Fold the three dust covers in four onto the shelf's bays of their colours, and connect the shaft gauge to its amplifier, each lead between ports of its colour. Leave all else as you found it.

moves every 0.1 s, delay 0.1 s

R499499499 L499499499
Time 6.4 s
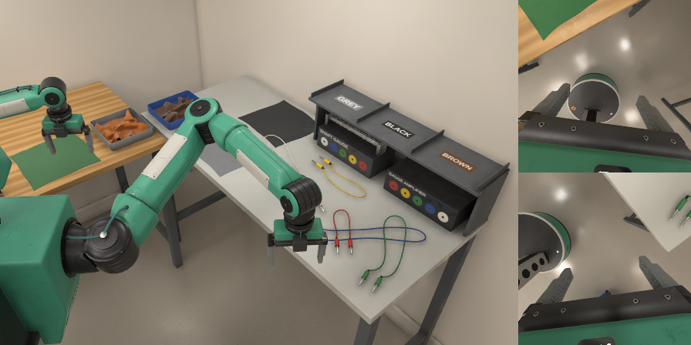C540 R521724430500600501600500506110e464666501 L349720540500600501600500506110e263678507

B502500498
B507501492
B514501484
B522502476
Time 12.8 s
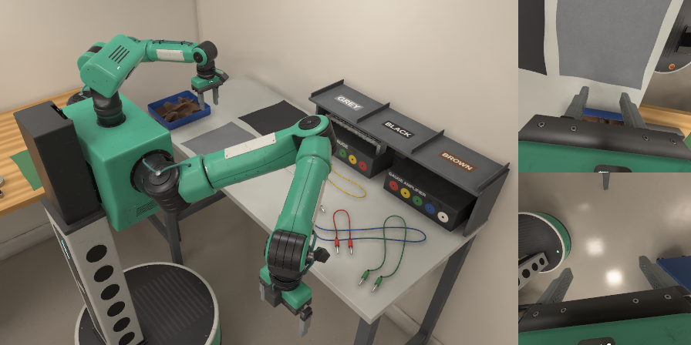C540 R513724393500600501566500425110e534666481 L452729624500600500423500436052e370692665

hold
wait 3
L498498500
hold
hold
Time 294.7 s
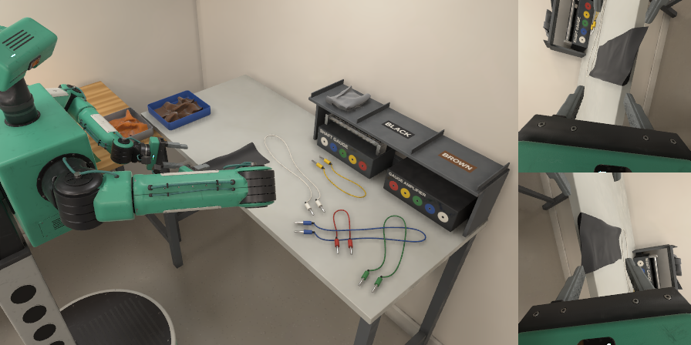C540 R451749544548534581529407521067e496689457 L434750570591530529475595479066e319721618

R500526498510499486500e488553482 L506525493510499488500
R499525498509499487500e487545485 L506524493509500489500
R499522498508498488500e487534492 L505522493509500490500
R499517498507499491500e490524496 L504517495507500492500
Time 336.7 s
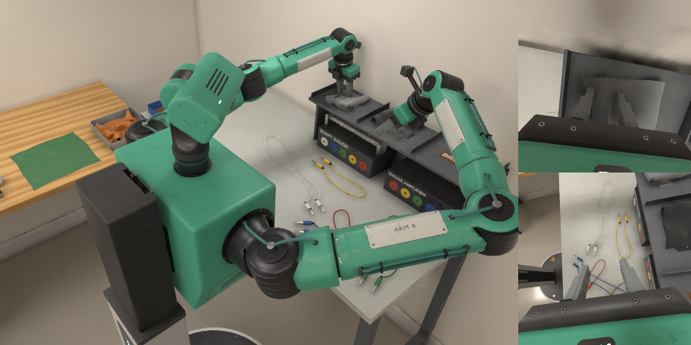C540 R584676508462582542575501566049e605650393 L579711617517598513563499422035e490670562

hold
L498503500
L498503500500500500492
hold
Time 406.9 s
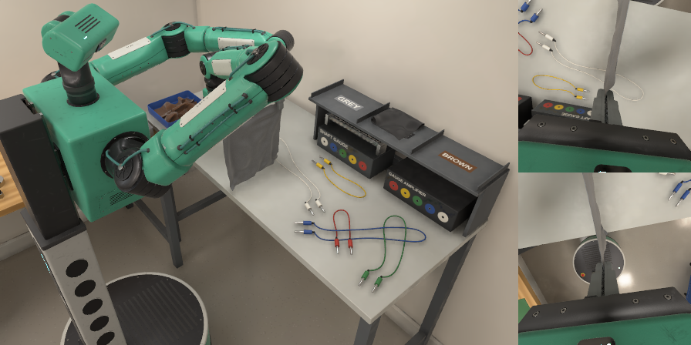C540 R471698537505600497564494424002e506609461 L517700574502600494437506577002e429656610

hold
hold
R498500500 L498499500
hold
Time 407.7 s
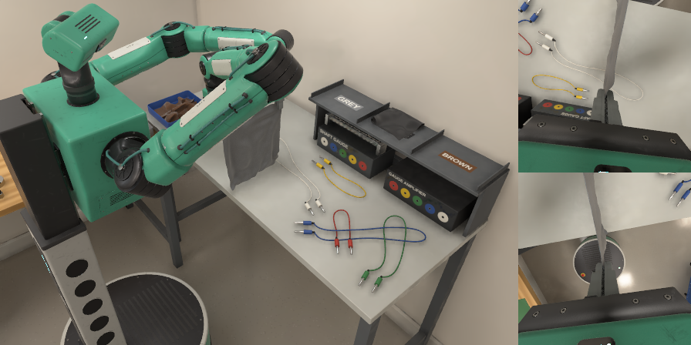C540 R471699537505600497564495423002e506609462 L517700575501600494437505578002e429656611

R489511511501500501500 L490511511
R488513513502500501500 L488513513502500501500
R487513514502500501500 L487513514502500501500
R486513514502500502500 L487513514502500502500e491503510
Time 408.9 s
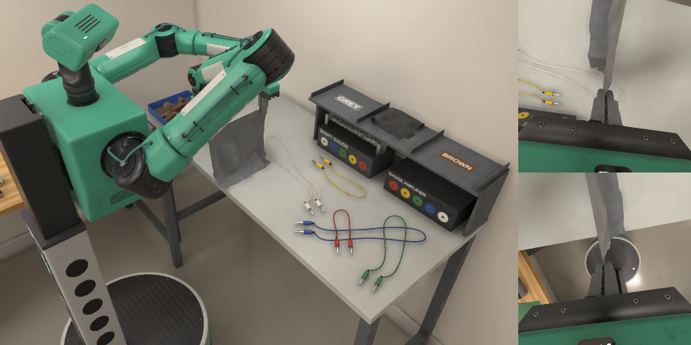C540 R457715554500600502564502423002e503613487 L503716591497600499437499578002e418663625

R485512513 L486512514501500500500
R486512513502500501500e493505521 L487512514501500501500
R486512513 L487511514501500501500
R486512513 L487511514e491503508
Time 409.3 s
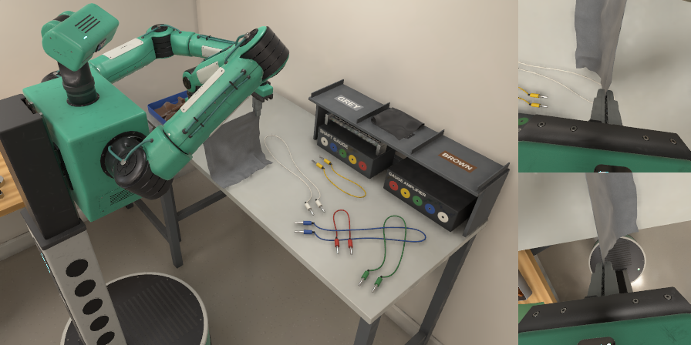C540 R451720560499600504564503423002e500615496 L498722597496600500437497578002e413665630

R486512513501500501500 L488512513501500500500
R486512513 L487512514502500501500
R486512513501500501500 L487512514
R486511513 L487511514
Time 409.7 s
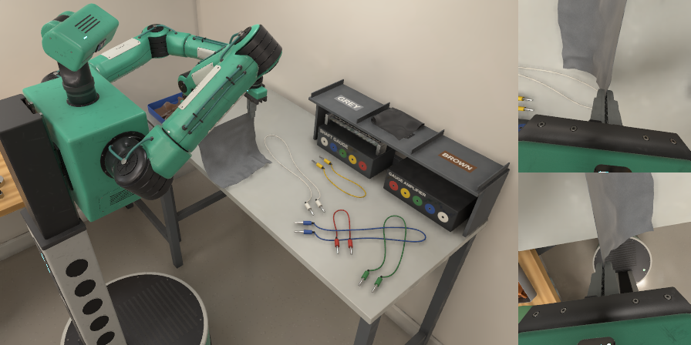C540 R446726565498600505564505423002e497618505 L492727603494600502437495578002e408667634

R486511513502500501500 L488511513501500500500
R486512513 L488512514
R486512512501500501500e491509518 L488512513502500501500
R486511512501500501500 L488511514
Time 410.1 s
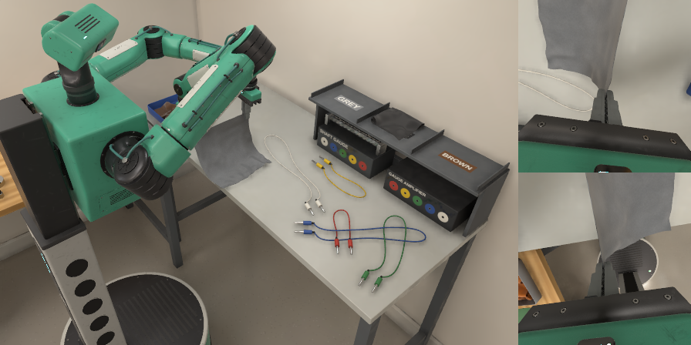C540 R441730571498600507564507423002e494622513 L488732609494600503437494578002e402670637

R487510511 L489510512
R490507508501500501500 L492507509501500500500e493502504
R493505504 L495505506e496499502
R497502500 L498501502
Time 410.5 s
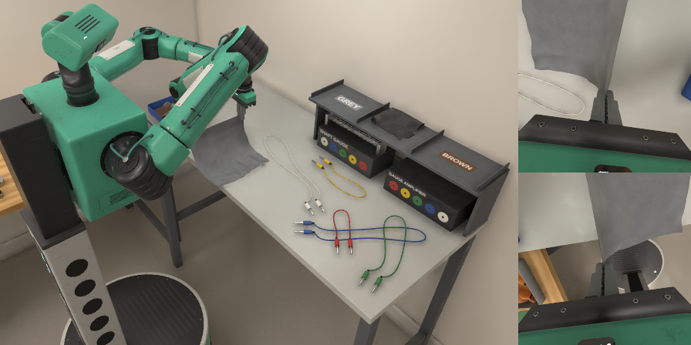C540 R435735577497600508564508423002e489624520 L482737615493600504437492578002e398672640

hold
hold
R499499498
hold
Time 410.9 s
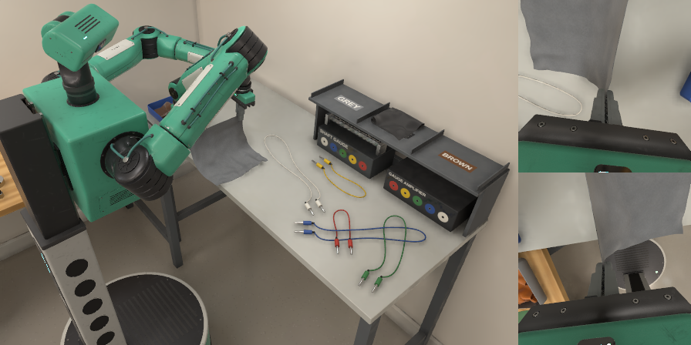C540 R435736578497600508564509423002e489625520 L481738615492600504437492578002e397671640

R501499496500500501500 L503499497501500500500
R504500493501500502500 L505499495502500501500
R508501488503500503500 L508500490503499502500
R511501485504500503500 L511500486504499503500
R513501483505500504500 L512501484505500504500
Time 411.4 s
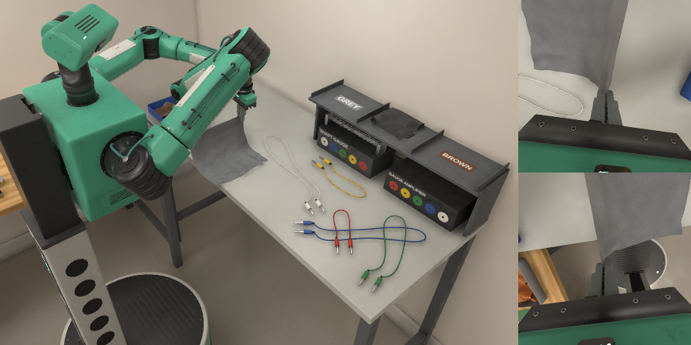C540 R436737576494599510564511424002e492625518 L483738614491599506437490577002e400671639

R513502483505499504500 L513502484506500504500
R513503483505499505500e519502478 L512503484506499504500
R513504484506500505500e519502478 L512503485507499504500
R513505484506500505500e520505477 L512504485507500504500
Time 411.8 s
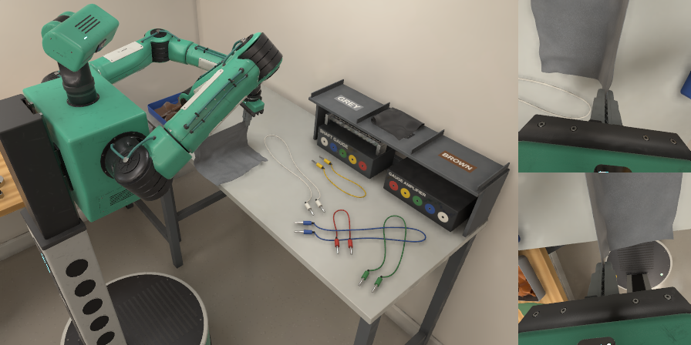C540 R442738569488598517563521425002e499625509 L488739608485598513438480575002e410671632

R512506484506500505500e521509477 L511505485506500505500
R511507484506500505500e526518474 L510507486506499505500
R511509485506500505500e531528471 L509508487506499505500
R510511486505499505500e532536469 L509511487506500505500
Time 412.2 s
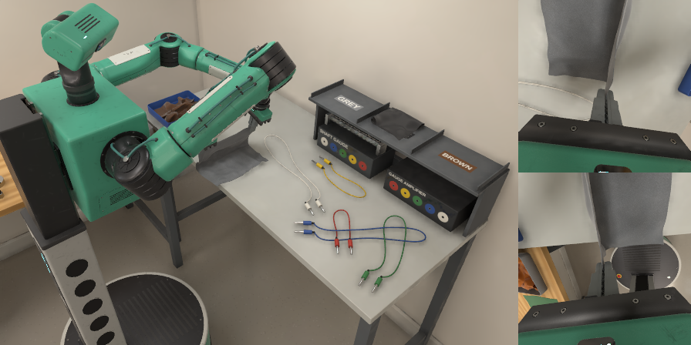C540 R447740563481595526561532428002e508628499 L493742602478595522439469572002e420671623

R510512486505499505500e531540467 L509512488507500505500
R510513487506499504500e528541466 L508511489507499504500
R510513487506500504500e524540465 L507511489506499504500
R508514488505500505500e518535468 L507513489505500504500
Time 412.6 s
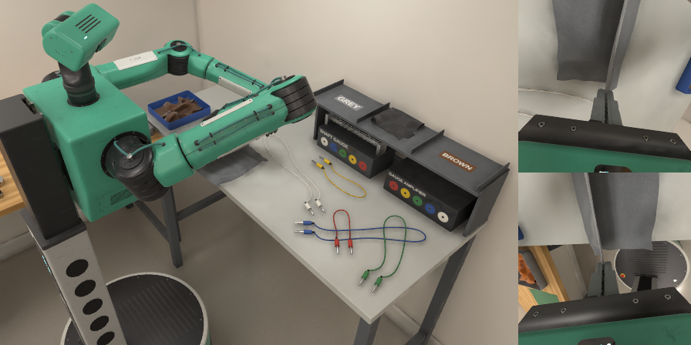C540 R452745558474591533560542432002e520643485 L497747597470591530441458568002e429674613

R508515489505500505500e514534470 L507514490505500504500
R507516490505500504500e513535469 L507515491505500504500
R507516490505500503500e509530473 L506515492505499504500
R506516490505500503500e506523477 L505515492505499504500
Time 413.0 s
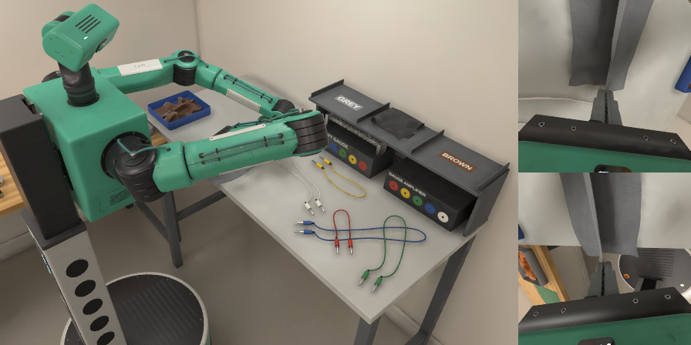C540 R456751553467586540556551435002e527658471 L501753593464586536443449565002e436679602

R505514491504500503500e505521477 L505513493505500503500
R504511493503500503500e503521480 L504511494
R502507496e502516486 L502506496502500501500
R500503498501500501500e501508492 L500502499
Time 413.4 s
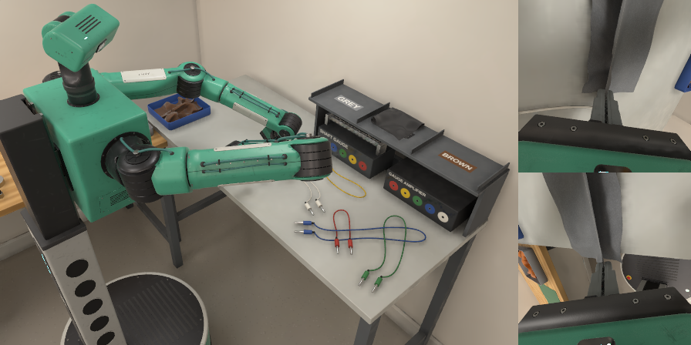C540 R459757550463582545554558439002e529668462 L504759589460582541445443561002e441685593

hold
hold
hold
R499499499500499500518 L499499499500500500518
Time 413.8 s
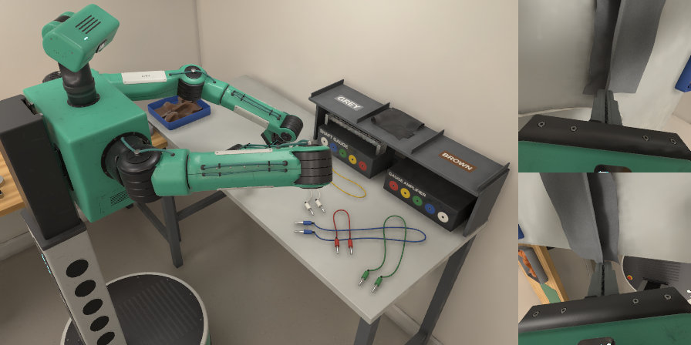C540 R459758550462581545553559439002e530670459 L504760589459581542446442561002e441685591

R499498499 L500498499
R499498499 L499498499
hold
L498499500
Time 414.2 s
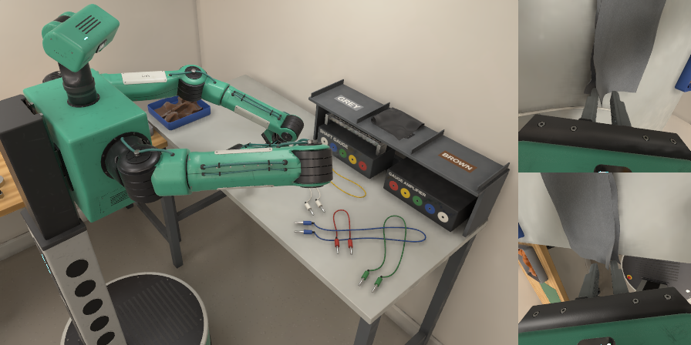C540 R460758549462581545554559440020e530669459 L505760589459581542446442561020e442686590

hold
hold
R501499497 L501499497
R504498494500501499503 L503498493500500500503
R507496490e501500481 L507495489
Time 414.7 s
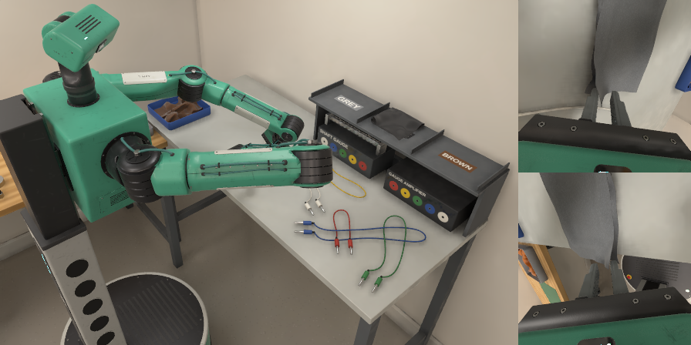C540 R460758548462581545554559440022e530669459 L505760588459581542446442561020e442686590

R510493487500500500504e499502476 L509491486499500499504
R511486488e499494474 L507484486497500498500
R510479493500500500507 L504476490496500497506
R508474499500499499500 L500469495494499495500
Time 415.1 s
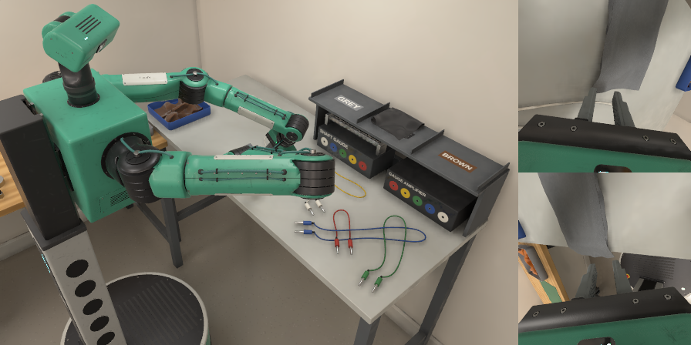C540 R465754543462581545553559440034e529669449 L509755582460583540445444562033e444685585

R507472502500498497503 L497467497493498494504
R506476503499497494500 L493472501493496494500e489481526
R506483503499495491500 L491479503494493494500e490485524
R506489505499493487500 L489484506494490494500
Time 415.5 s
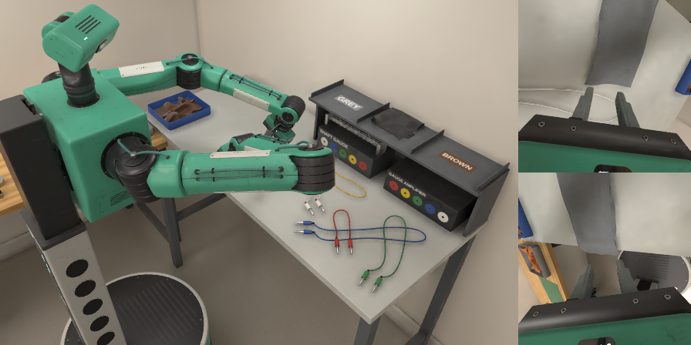C540 R469744544466583544559555441037e528661445 L508743582467589530438455564037e441676594

R506493506499492485504 L488488508494488494504
R505494506499492484500e498480522 L487490509494487495500
R504494506499492484500 L487490508494487495500
R505494505499492484500 L488489507495488495500
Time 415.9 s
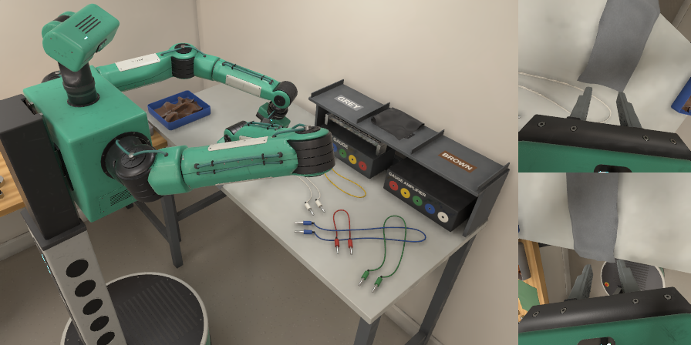C540 R472741546480589540576540448041e528654452 L504738585470594517424466556041e434673606

R505494505498492484504 L488490508495488494504
R506493505498492484500 L488490508494488494500
R506493506499492484500 L487489509494488495500
R505493506499492484500 L488489509494488495500
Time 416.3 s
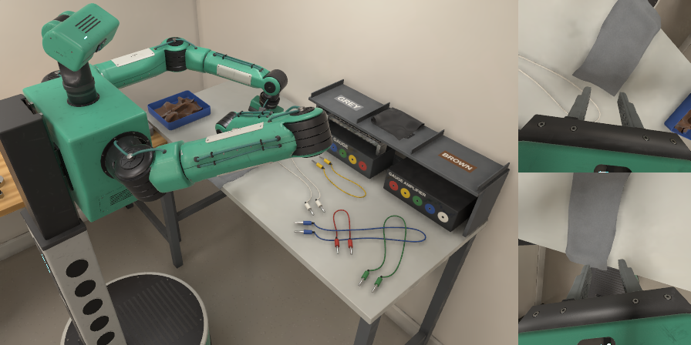C540 R475738548497593537588520458045e526646460 L499735588477597505413477543045e426672617

R505494506499492484504 L488490508495487495504
R506493506499492484500 L488490508494487494500
R505493506499492485500e491484521 L488490508494488494500
R504494505499492486500 L489492507495488493500e478501519
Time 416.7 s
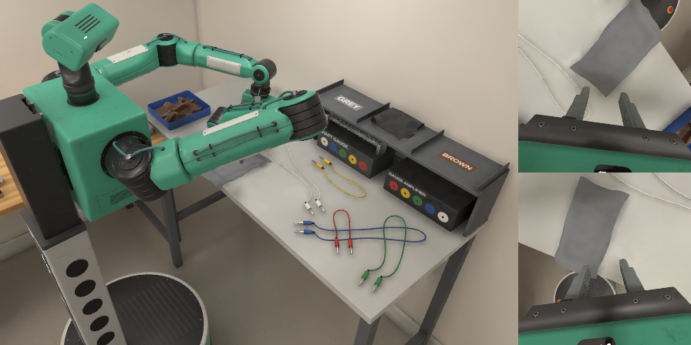C540 R478736551514592536595498468049e523641469 L495730592485599493405488528049e417672627

R504495505499492488503 L489495505496487492503e476501519
R504497504500491490500 L489498503497487491500e476503518
R503498504500491492500 L489500502498487490500e474506518
R502499504500491493500 L489501501498486489500e472505518
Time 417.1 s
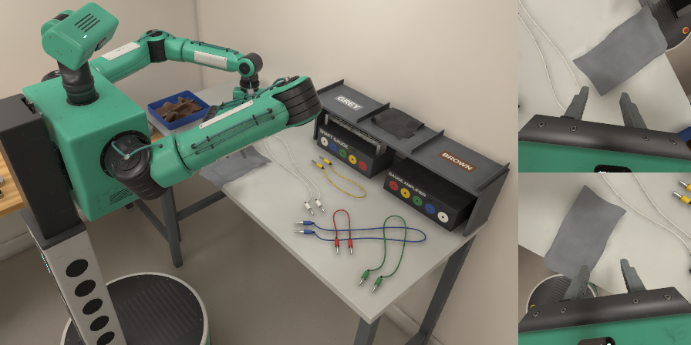C540 R480735553524589538596482481052e520635475 L490729594499599486401501510052e406673635

R502498504500491493503 L489501501498486489500
R502498504500491493500 L488502502498487489500
R502498504500491494500 L489501502498487489504
R503499504500491494500e503507500 L489501502498486488500
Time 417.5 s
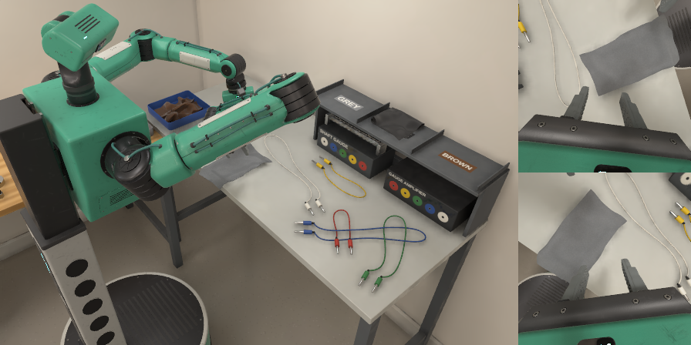C540 R481734555527587542596473493055e519634477 L486730595519597486402517490054e394675642

R503499503500492493500e506513498 L489501501498486488500
R503499503500492493500 L489501501498486489500
R502499503500491493504 L489501502498486489500
R502498504501491493500 L489500503499487489500
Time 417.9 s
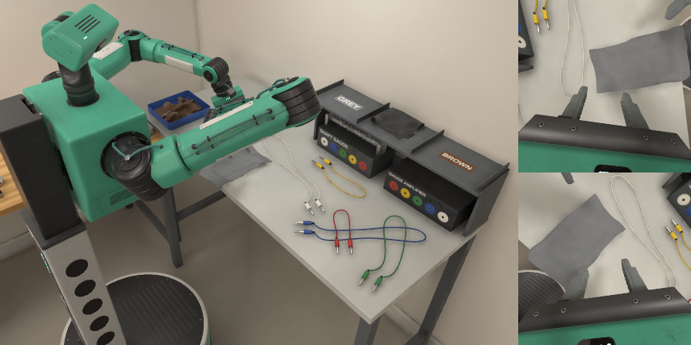C540 R483734557530584545593464506055e520637477 L482731595538592489411533470056e382677647

R502499504500491494500 L488500502499487489503
R502499504500491494500e503507499 L489500502498487489500
R502499504500491493500e507515496 L489501502499487489500
R502499503501491491500 L489502500501489488500
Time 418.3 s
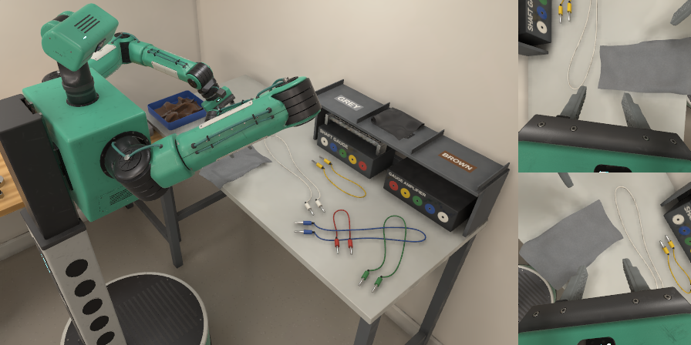C540 R484734559532581550588455518059e520637477 L477731597554584496424546453059e372681650

R503500502502490490504 L489503497503493488504
R502500502504489489500 L488504494506496488500
R501501502504489488500e506516499 L488505492508498488500
R501501502505489487500e508524497 L489506491510499487500
